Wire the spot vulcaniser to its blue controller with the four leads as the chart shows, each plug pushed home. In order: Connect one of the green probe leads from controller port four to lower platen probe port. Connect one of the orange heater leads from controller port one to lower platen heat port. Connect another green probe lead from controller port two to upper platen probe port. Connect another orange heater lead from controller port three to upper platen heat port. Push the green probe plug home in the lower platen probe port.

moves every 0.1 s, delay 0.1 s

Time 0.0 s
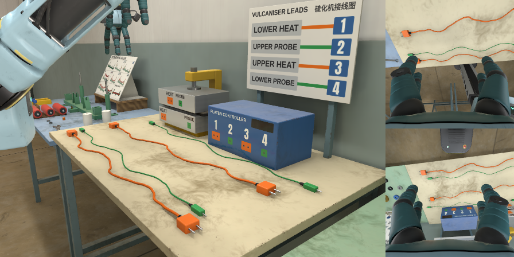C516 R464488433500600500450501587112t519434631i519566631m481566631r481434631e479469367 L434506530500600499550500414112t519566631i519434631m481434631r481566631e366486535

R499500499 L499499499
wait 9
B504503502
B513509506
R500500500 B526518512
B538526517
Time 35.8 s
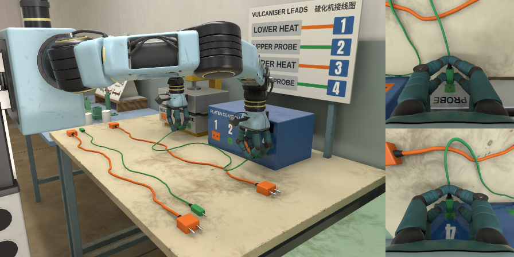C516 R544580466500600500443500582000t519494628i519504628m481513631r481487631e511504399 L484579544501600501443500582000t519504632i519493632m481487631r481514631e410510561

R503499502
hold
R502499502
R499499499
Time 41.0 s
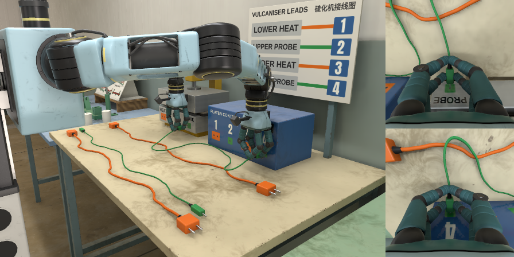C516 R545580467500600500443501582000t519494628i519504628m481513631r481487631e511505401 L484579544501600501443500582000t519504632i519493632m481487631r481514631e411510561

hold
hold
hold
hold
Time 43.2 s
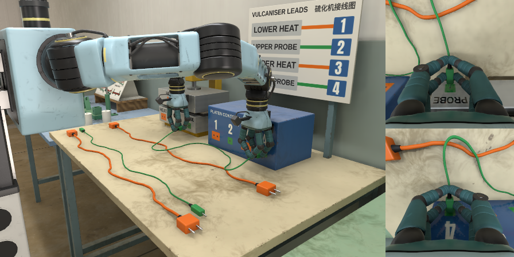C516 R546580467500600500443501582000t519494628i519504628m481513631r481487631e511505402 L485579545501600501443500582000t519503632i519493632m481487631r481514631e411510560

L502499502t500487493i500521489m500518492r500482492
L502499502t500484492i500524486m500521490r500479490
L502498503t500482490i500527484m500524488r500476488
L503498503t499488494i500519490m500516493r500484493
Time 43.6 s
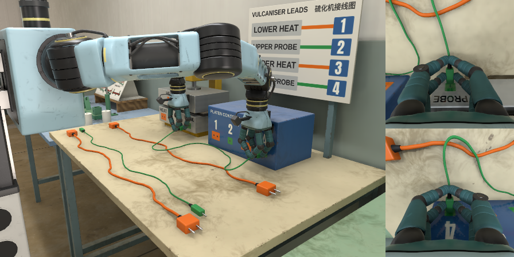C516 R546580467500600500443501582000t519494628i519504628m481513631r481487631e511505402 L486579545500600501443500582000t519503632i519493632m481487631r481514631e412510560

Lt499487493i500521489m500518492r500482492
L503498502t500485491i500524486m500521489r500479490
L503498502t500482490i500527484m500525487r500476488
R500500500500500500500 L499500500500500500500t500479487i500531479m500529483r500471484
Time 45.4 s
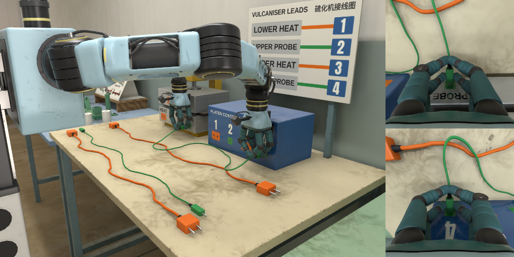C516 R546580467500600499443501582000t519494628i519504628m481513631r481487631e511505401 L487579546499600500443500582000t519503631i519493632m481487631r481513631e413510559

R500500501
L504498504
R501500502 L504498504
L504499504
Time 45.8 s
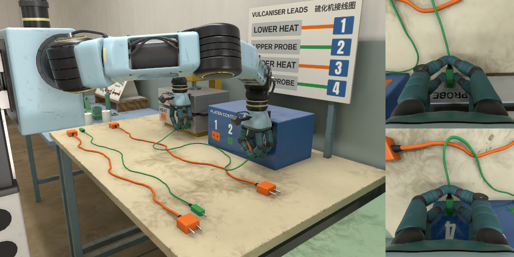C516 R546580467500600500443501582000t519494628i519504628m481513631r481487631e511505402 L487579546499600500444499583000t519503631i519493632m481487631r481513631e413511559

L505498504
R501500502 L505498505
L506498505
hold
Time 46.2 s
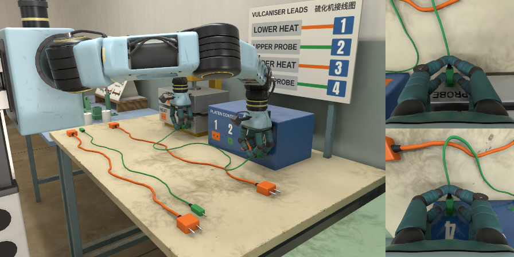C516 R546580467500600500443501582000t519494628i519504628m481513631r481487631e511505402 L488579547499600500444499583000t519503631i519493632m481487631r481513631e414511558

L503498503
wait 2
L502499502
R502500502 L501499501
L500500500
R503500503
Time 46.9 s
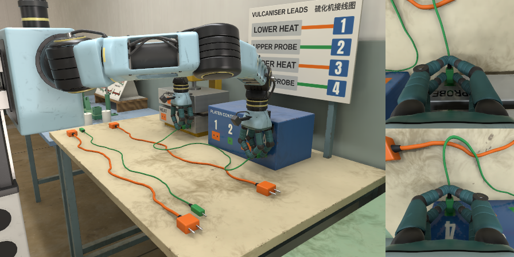C516 R546580467500600499443501582000t519494628i519504628m481513631r481487631e511505402 L488579547499600500444499583000t519503631i519493632m481487631r481513631e414511558

L499500500
R503500502 L498500500
hold
hold
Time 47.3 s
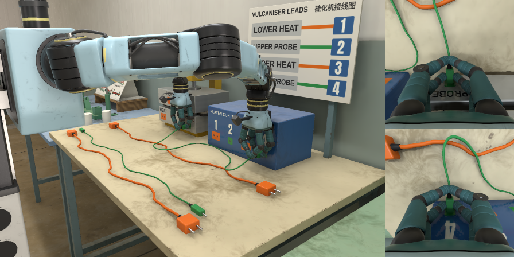C516 R546580468500600499443501582000t519494628i519504628m481513631r481487631e511505402 L488579547500600501443499582000t519503631i519493632m481487631r481513631e414511559

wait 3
R501499501
R500499501 L500499499
R498499500 L500500500
R497499499
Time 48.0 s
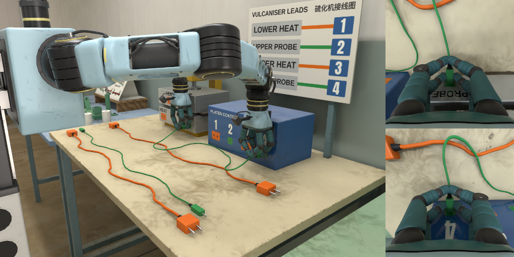C516 R546580468500600499443501582000t519494628i519504628m481513631r481487631e511505402 L488579547500600501444499583000t519503631i519493632m481488631r481513631e413511559

hold
R497499498
hold
hold
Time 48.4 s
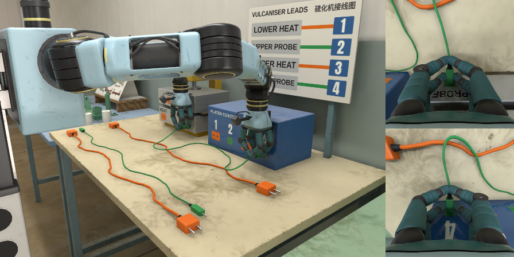C516 R546580468500600500443501582000t519494628i519504628m481513631r481487631e511505401 L488579547500600501443499582000t519503631i519493632m481488631r481513631e413511559

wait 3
Rt500513492i500479486m500469481r500532481 L499499500t499481488i500531478m500529482r500471483
R498499500t500501498i500494496m500485492r500516492 L498499499t499497496i500513491m500514493r500486493
Rt500486502i500514502m500505499r500496498 Lt499514500i500491498m500495499r500505499
Rt500482503i500521504m500512500r500488500 Lt500519501i500482499m500488500r500511500
Ri500524504m500513500r500487500 Lt500521501m500486500r500512500
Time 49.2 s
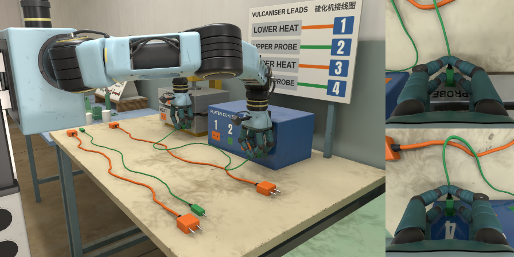C516 R546580468500600500443500582000t519490629i519505627m481514631r481486631e511505401 L488579547500600501443499582000t519506629i519493630m481487631r481515631e413511559

Ri500514502
Ri500505500m500504500r500496500 Lt500505500m500496500r500504500
hold
R498499499m500499500 Lr500499500
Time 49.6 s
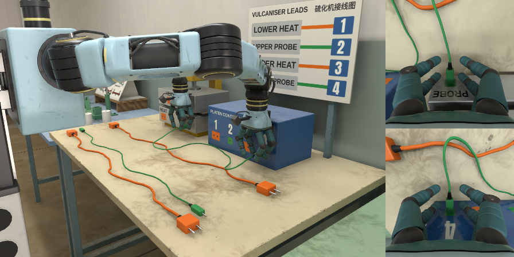C516 R545580467500600500443500582034t519475631i519526631m481526631r481474631e511505401 L488579547500600501443499582034t519526631i519476631m481474631r481526631e413510559

L498499499
hold
R499498499
L498499500
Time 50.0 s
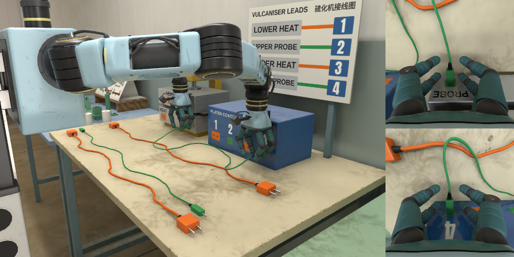C516 R545580467500600500443500582034t519475631i519525631m481525631r481474631e511505401 L488579546500600501443499582034t519525631i519475631m481474631r481525631e413510559

hold
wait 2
R498497499t500499500i500501500m500501500 L498496499t500501500i500499500r500501500
R497494499t500496500i500503500m500503500r500497500 L497493499t500503500i500496500m500497500r500503500
R495488498 L496487498
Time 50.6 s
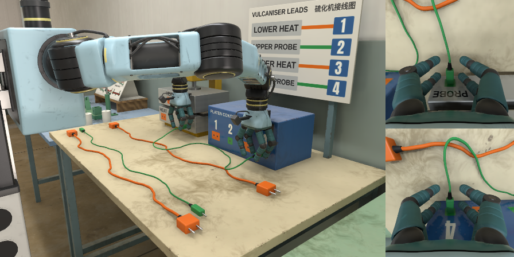C516 R545579467500600500443500582035t519475631i519525631m481525631r481474631e511505401 L488578546500600501443499582035t519526631i519475631m481474631r481525631e413510559

R494483497t500495500i500505500m500505500r500495500 L494482497t500504500i500495500m500495500r500505500
R493482495t500497500 L492480495499499500500t500503500
R492484494 L489482494
R491488493500501500500 L486487494499497500500
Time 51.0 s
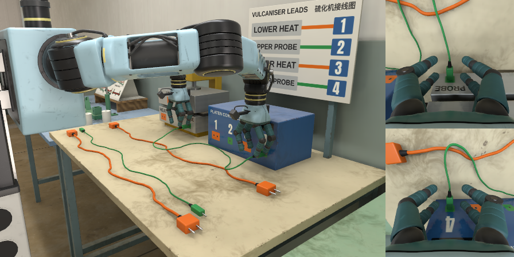C516 R544575467500600500443500582043t519470631i519529631m481529631r481470631e511503399 L487574546501600501443499582043t519530631i519470631m481470631r481529631e411508560

R490493492500503500500t500499500i500501500m500501500r500499500 L483492495500495500500t500501500i500499500r500501500
R491496491500506500500m500501500 L479494498500493500500
R493497490500508500500i500501500r500499500 L476495501500490500500t500501500i500499500m500499500r500501500e481494510
R494497489500512500500m500501500 L473496506500487500500e478493511
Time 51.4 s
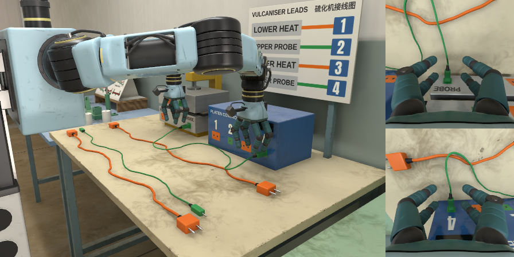C516 R542573464501600500446500584046t519469631i519531631m481531631r481469631e510502395 L481571544501600501439500579045t519531631i519469631m481469631r481531631e407507562

R495497488500514500500t500499500i500501500m500501500r500499500 L470496511500484500500t500501500i500499500m500499500r500501500
R495498487500517500500 L469496515499481500500
R496498486500519500500t500499500i500501500m500501500r500499500 L467495518499479501500t500501500i500499500m500499500r500501500
R497499486500521500500m500501500e497498490 L466497520499477501500
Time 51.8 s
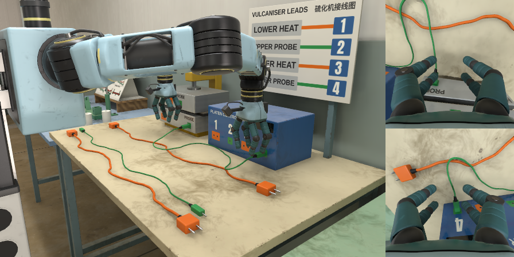C516 R541572461501600500456500590047t519468631i519531631m481531631r481469631e509502391 L474570547501600501428500570047t519531631i519469631m481469631r481531631e399505566

R498499486500522500500t500499500i500501500r500499500e497496491 L464498522500476501500t500501500i500499500m500498500r500502500
R499499486500523500500m500501500r500499500e497497491 L463499525500475501500
R500498486500524500500t500499500i500502500m500502500 L462498528500474501500t500501500i500499500
R500498485500525500500r500499500 L462498528500473500500
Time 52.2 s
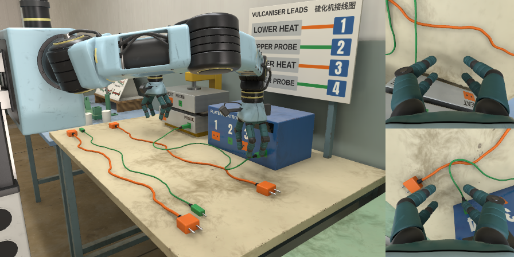C516 R540572456501600500481500598048t519467631i519532631m481532631r481468631e508501388 L462569554501600501412500547048t519532631i519468631m481467631r481533631e388505570

R500498485500525500500t500499500r500499500 L461499527500473500500t500501500i500498500
R500499485500525500500 L462499526500473500500
R500499485500524500500t500499500r500499500 L463498526500474501500t500501500m500499500r500501500
R500499486500522500500r500499500 L464498525500475501500
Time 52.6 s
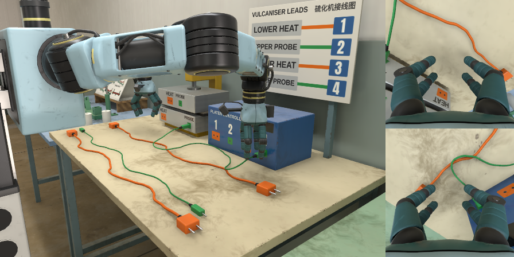C516 R541572451501600500507500600051t519467631i519533631m481533631r481467631e507501384 L451569563501600501402501520050t519533631i519467631m481467631r481533631e376506571

R501499486500521500500 L465499523500476501500
R501500486500521500500 L465500521500476501500
R500502485500522500500 L464502520500476500500
R500503483500523500500 L463503521500475500500
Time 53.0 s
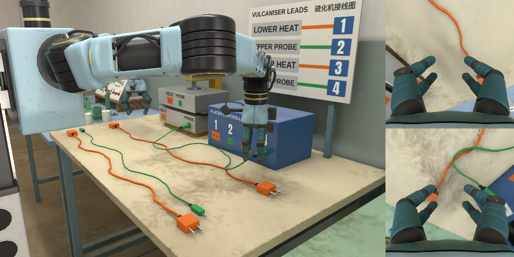C516 R541571447501600500530500595051t519466631i519533631m481533631r481467631e506502380 L441569570500600501400500495051t519534631i519466631m481466631r481534631e365507571

R500504481500523500500 L461505523500474500500
R501505480500524500500 L460507524500474501500
R501506480500524500500 L460509524500473501500
R501508482500523500500e495500491 L461511524500474501500
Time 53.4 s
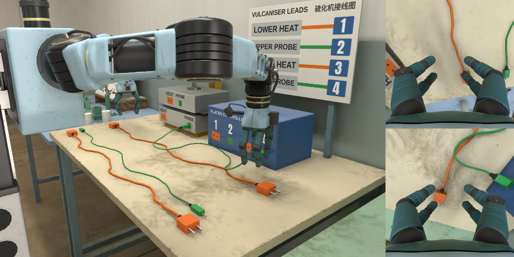C516 R541573442501600500552500585051t519466631i519533631m481533631r481467631e504504376 L429570577500600500405500468051t519534631i519466631m481466631r481534631e353508568

R501510484500522500500e497501494 L464512523500475500500
R501511486500519500500 L469514520500479500500
R501512488500515500500 L474514516500482500500
R501511491500511500500 L480515512500486501500
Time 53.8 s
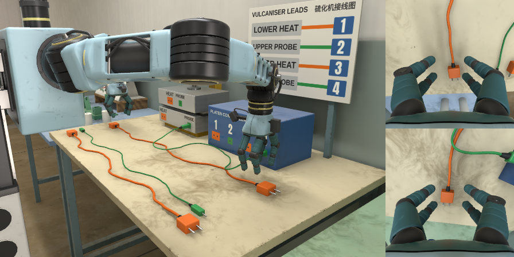C516 R542576437500600500570500571051t519466631i519533631m481533631r481467631e502504373 L418574584500600500416500445051t519534631i519466631m481466631r481534631e345510565

R501511493500508500500 L485515509500490501500
R501511496500505500500 L490515506500493501500
R501513497500503500500 L494516504
R501516499 L497518501
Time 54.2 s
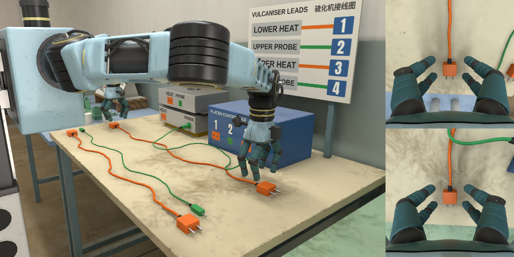C516 R542580435500600500576500565051t519466631i519533631m481533631r481467631e502505372 L414579587499600500423499436051t519534631i519466631m481466631r481534631e342510564

R500519499 L499520499
R499520500 L500521499
R499518500 L500520499
R498515500 L499516500501500499500
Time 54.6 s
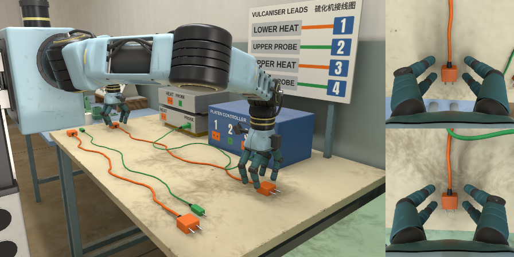C516 R543585435500600499577501564051t519466631i519533631m481533631r481467631e503506374 L414585587499600499424499435051t519534631i519466631m481466631r481534631e343511564

R498511499 L499511500
hold
R499503499 L499503499
L499501499500500500500
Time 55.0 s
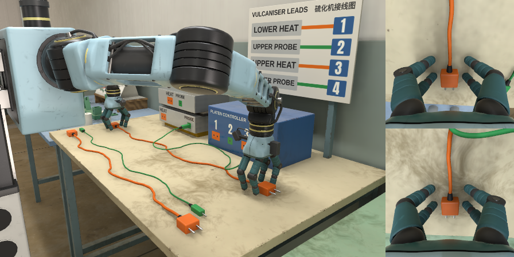C516 R542589435500600499577500564051t519466631i519533631m481533631r481467631e503507374 L414589588500600500424500435051t519534631i519466631m481466631r481534631e343512564

hold
hold
hold
Rt500512500i500488500m500488500r500512500 L499499500t500488500i500512500m500511500r500489500
R500500499 L499499501
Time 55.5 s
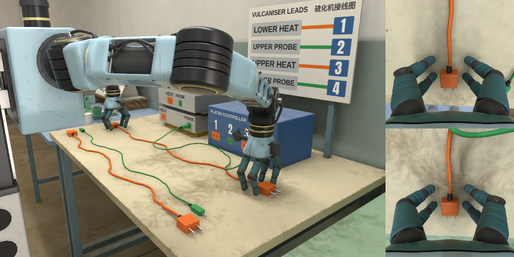C516 R542589435500600499577500564051t519466631i519533631m481533631r481467631e503508374 L414589588499600500424499435051t519533631i519467631m481467631r481533631e343512564

Rt500512500i500488500m500488500r500512500 Lt500488500i500512500m500512500r500488500
Rt500504499i500495499m500494499r500506499 Lt500497499i500504499m500505499r500495499
R500500500t500509497i500486496m500485495r500515495 Lt500492497i500513496m500515496r500485496
Rt500514494i500478491m500475490r500526490 Lt500486494i500523490m500526490r500474490
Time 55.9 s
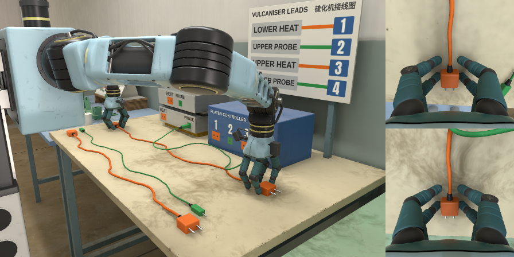C516 R542589435500600499577500564025t519479631i519521630m481524631r481476631e503508374 L413589588499600500424500435026t519521630i519478630m481476631r481525631e343512564

Ri500479491m500474489r500526489 Lt500483493i500526488m500531487r500469487
Rt500506497i500490495m500477491r500523491 Lt500490496i500517492m500529487r500471487
Rt500503500i500495499m500479494r500522493 Lt500493499i500510497m500527490r500473490
Rt500497502i500503502m500488497r500513497 Lt500499501i500501501m500517495r500482495
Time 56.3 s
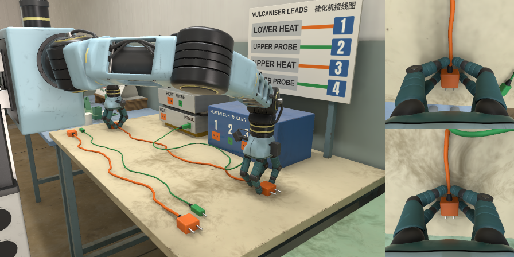C516 R543589435500600499577500564003t519489627i519508626m481523630r481476631e503508375 L413589588499600500424499435003t519511627i519492625m481477631r481523631e343512564

Rt500498502r500514497 Lt500500501i500499501m500515496r500484496
Rm500488497r500513497 Lt500501501i500498501m500514496r500485496
Rt500493503i500510504m500496500r500505500 Lt500502501i500496502m500512497r500488497
Ri500512504r500506500 Lt500503502i500495503m500510498r500490498
Ri500509503m500494500 Lt500507503i500490504m500504500r500496500
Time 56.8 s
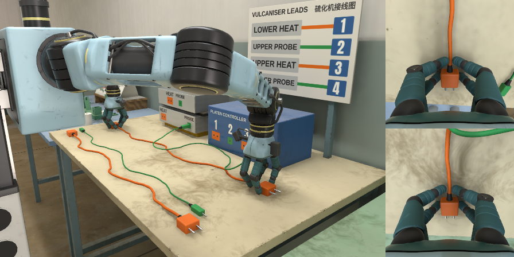C516 R543589435500600499577500564010t519486630i519512629m481524631r481476632e503508375 L413589588499600500424500435005t519512629i519491627m481477631r481524631e343512564

Rt500498500i500503501m500493499r500508499 Lm500505500r500495500
Rm500492499r500509498 Lm500506500r500494500
Rt500506500i500494500m500497499r500505499 Lt500495500i500504500m500502499r500498499
Rt500505500r500503499 Li500505500m500501499
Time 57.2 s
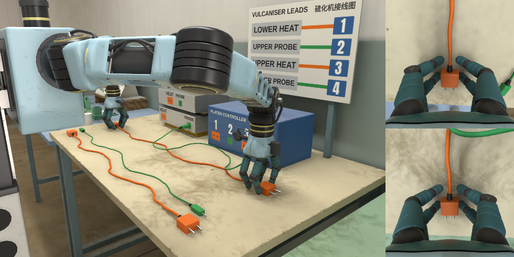C516 R543589435500600499577500564023t519481631i519520631m481524632r481476632e503507375 L413589588499600500424500435021t519519631i519482631m481476632r481524632e343512564

Rt500505500i500494500 Lt500494500i500505500
Rt500506500i500494500m500497499 Lt500494500i500505500r500498499
Ri500494500 Lt500494500i500505500r500499500
Rt500505500i500494500m500498499r500503499 Lt500494500i500505500
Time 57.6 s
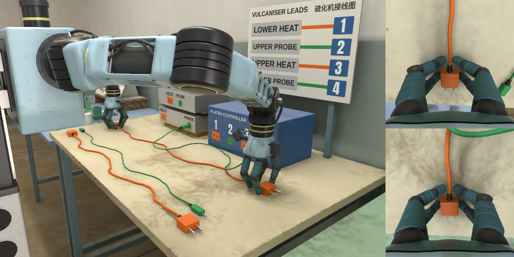C516 R543589435500600499577500564010t519487631i519514631m481524632r481475632e503508375 L413589588499600500424500435008t519512631i519487631m481475631r481525631e343512564

Rt500506500i500494500 Lt500494500i500505500m500501500r500499500
Ri500494499 Lt500493499i500506500
Rt500507499i500493499m500499500r500502499 Lt500498498i500507499
Rt500510495i500485493m500486496r500515496 Lt500492496i500509496m500508498r500492498
